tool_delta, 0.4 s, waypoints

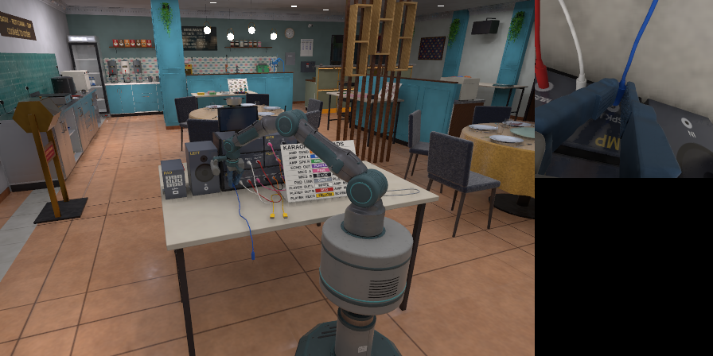R -197 658 1622, -9 97 24, -92 0 -39, 9. Base. Camera 1511, 0 36 93, 100 1 0

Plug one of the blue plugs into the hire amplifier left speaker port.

R496499501500499500491 B500500500
